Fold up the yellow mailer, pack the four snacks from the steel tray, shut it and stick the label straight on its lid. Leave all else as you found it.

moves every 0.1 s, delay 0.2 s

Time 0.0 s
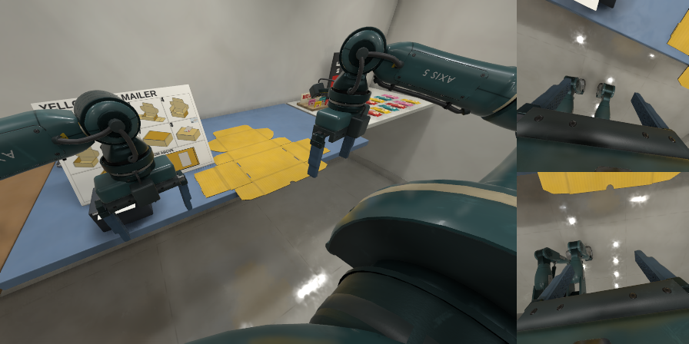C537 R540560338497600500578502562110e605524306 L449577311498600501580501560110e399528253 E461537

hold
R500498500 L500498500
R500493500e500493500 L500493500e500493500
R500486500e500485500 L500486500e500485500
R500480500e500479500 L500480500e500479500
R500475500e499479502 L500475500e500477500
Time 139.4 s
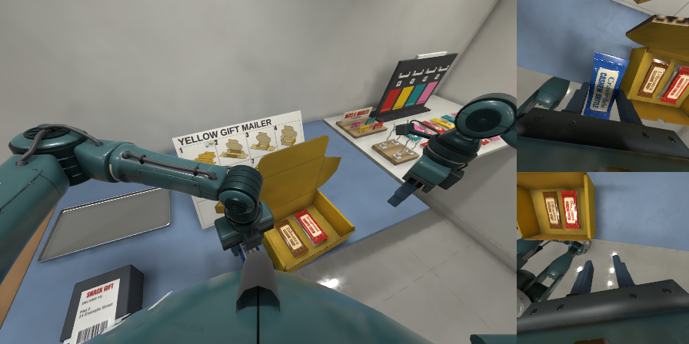C545 R581589319483599499575513564036e631537255 L496611299498600502591502542049e418547307 E500545

L554508531
L549519530
L532536524
L513551515e517523493
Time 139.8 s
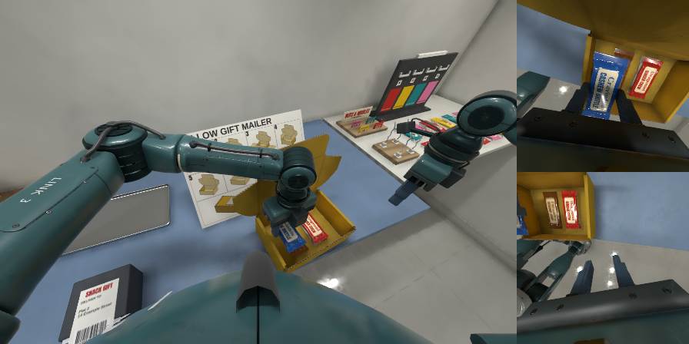C545 R581588319483599500575513564036e631537255 L520612311497600501590502543049e441549311 E500545

L501546508501500499500
L498530504
L498514502
hold
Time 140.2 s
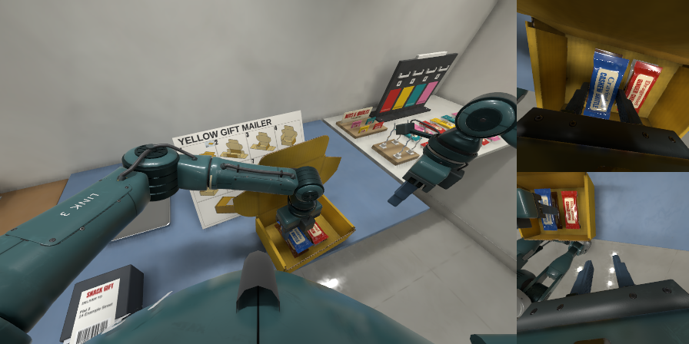C545 R581589319483599500575513564036e631538255 L526630316498600501590501543049e452558308 E500545

hold
hold
L499500501500500500514
L499500501500500500509
hold
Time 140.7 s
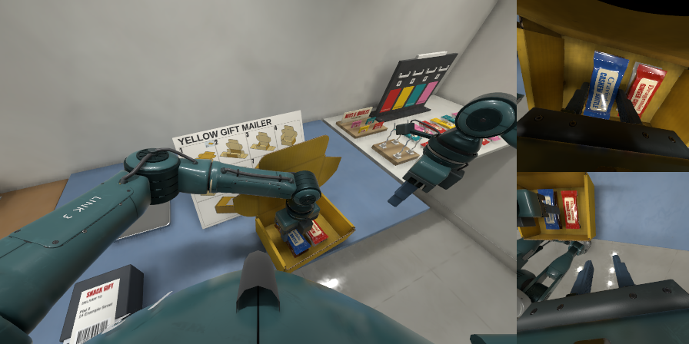C545 R581589319483599499575513564036e631538255 L526632316498600502590501543049e451560308 E500545

hold
hold
hold
L500498499
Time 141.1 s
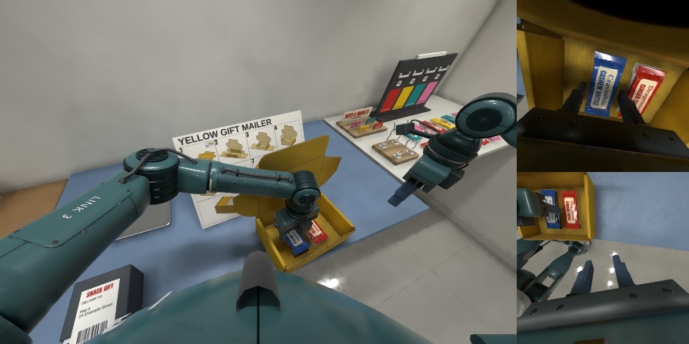C545 R582589319483599500575513564036e631538255 L525632317498600502590501543058e451560308 E500545

L500479498
L499455496
L487449488500498500500e482472508
L470458479500496500495
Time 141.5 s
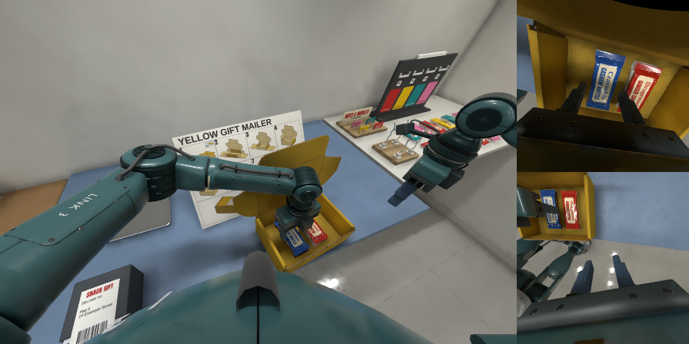C545 R581589319483599499575513564036e631538255 L525626316498600502590501543058e450558308 E500545

L456475473500495500500
L448489470501494500497
L443497470501493500500
L442499472500492500500e445495489
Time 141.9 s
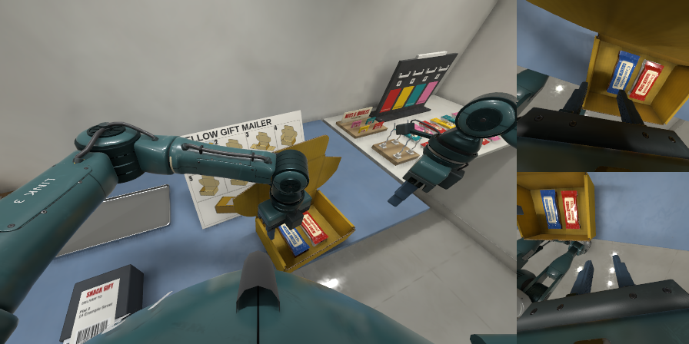C545 R581589319483599499575513564036e631538255 L512611307499600503588500548051e438549311 E500545

L441502480500489500500
L439504489501484500497
L436506499502481500507
L435507506503479500500
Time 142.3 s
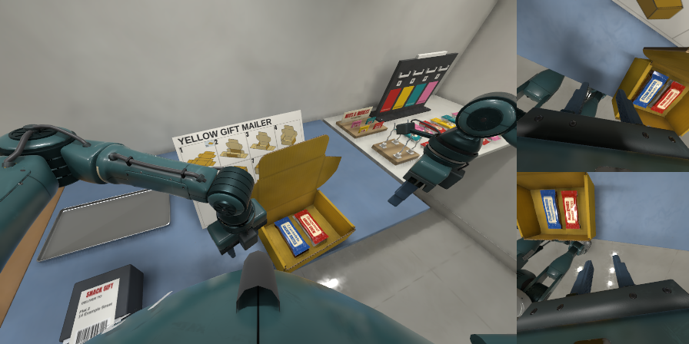C545 R581589319483599499575513564036e631538255 L487610298500600505580498560048e414547306 E500545

L436508509503478499500
L437508510503477499500e445492446
L438508510503478499500
L438507511503478499496
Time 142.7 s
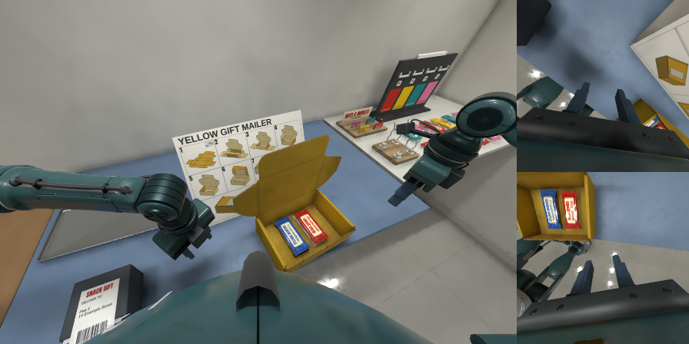C545 R582589319483599500575513564036e631538255 L460613300499600508558494581047e387547288 E500545

L438508511503478500500
L437507512503477500495
L438507511503477499500
L438507510503478499500
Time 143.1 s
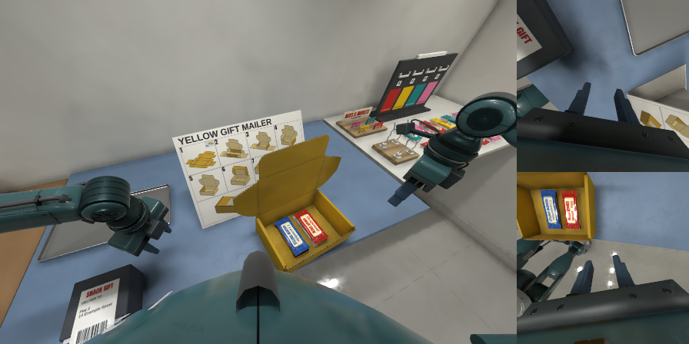C545 R582589319483599500575513564036e631538255 L433616305497599512528489595042e370544263 E500545

L438508510504478499500
L438508511504478499500
L437507512503478499500
L439506511503478499503
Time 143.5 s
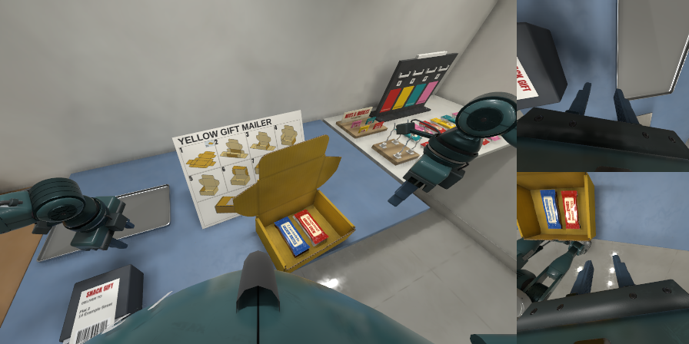C545 R582589319483599500575513564036e631538255 L405620310495599516495484599042e364541244 E500545

L458504507502485500500
L483502503501494500495
hold
L501500500
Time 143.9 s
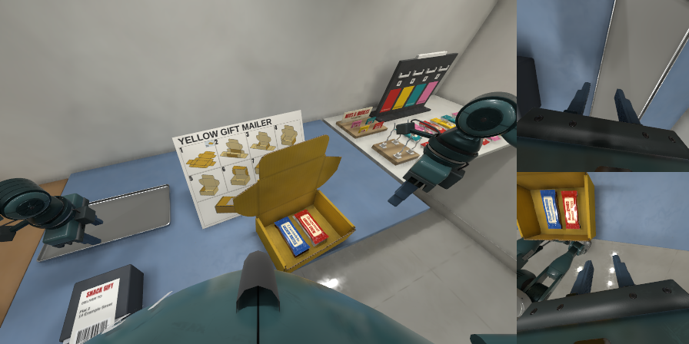C545 R582589319483599500575513564036e631538255 L384622313492598517470481593045e364539236 E500545

hold
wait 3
L501500500
hold
hold
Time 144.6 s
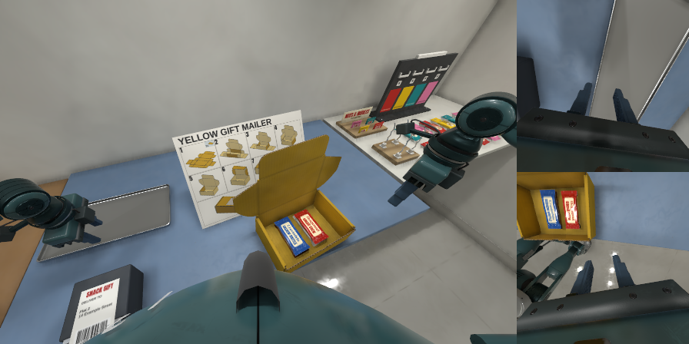C545 R581589319483599500575513564036e631538255 L384622313492598517470481593040e364539236 E500545

hold
L500510500500500500503
L500520499500500500496
L500525499
L500524500500500500491
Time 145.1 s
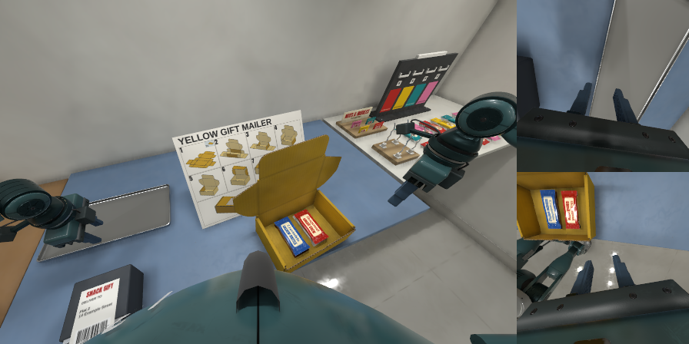C545 R581589319483599500575513564036e631538255 L384623313492598518470481593043e364539237 E500545

L500522500
L500520500
L500512500
hold
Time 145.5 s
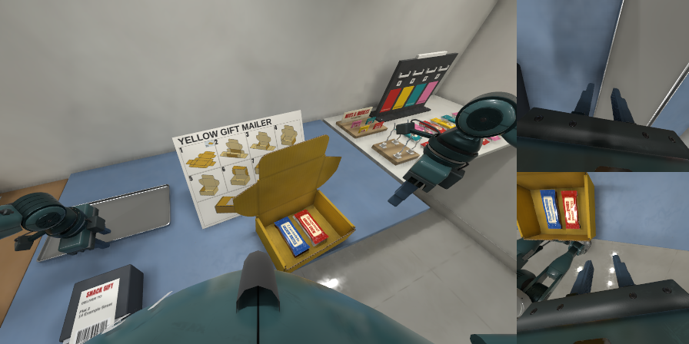C545 R581589319483599500575513564036e631538255 L384634313492598517470481593032e364542241 E500545

hold
L500499500500500500468
hold
hold
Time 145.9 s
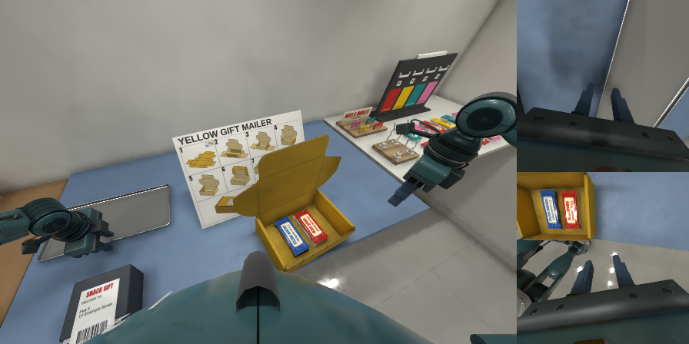C545 R581589319483599500575513564036e631538255 L384637313492598517470481593032e364542242 E500545

hold
hold
hold
hold
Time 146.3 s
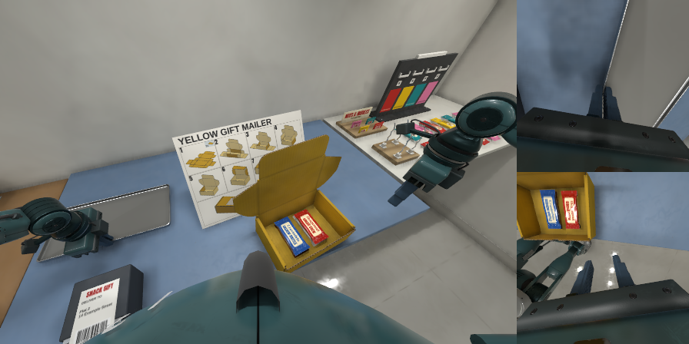C545 R582589319483599500575513564036e631538255 L384636313492598517470481593004e364542242 E500545

hold
L498499505
L495499512
L490498524
L487498532e503501522
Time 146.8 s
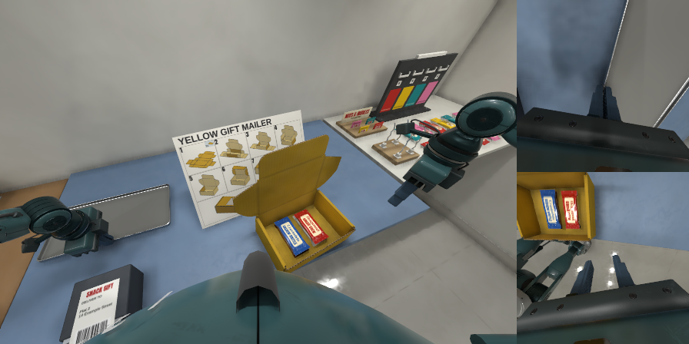C545 R581589319483599500575513564036e631538255 L384636314492598517470482594003e364542243 E500545

L485499536
L484499537
L485500534
L484499535
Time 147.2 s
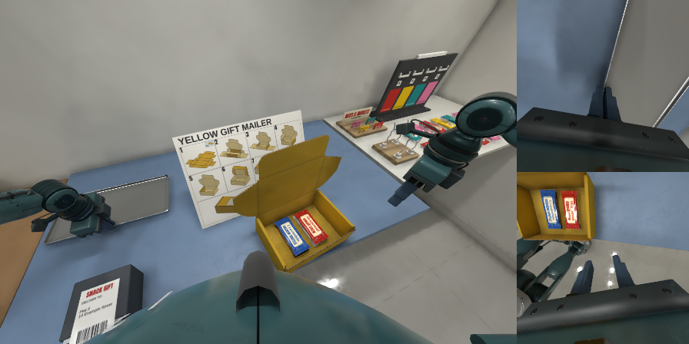C545 R582589319483599500575513564036e631538255 L378636327492598517470482594003e366544252 E500545

L484499535
L484499535
L484499535
L485499535
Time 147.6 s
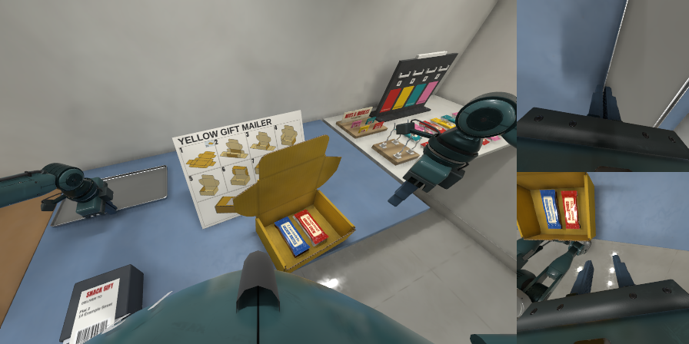C545 R582589319483599500575513564036e631538255 L371636342492598517470482594003e370547263 E500545

L488500526
L492501517
L495501507
hold
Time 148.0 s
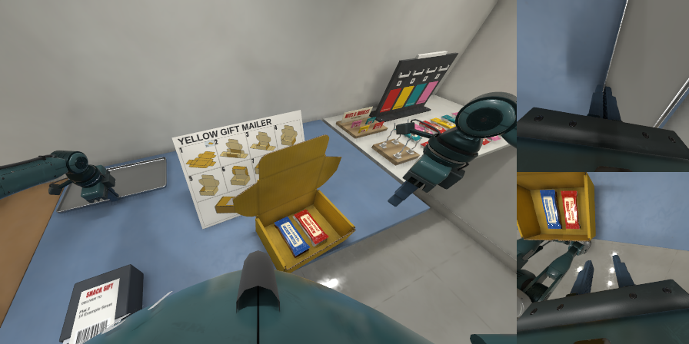C545 R581589319483599500575513564036e631538255 L366636355492598517470482594003e376551274 E500545

L499501500
hold
L499501500501500501518
hold
hold
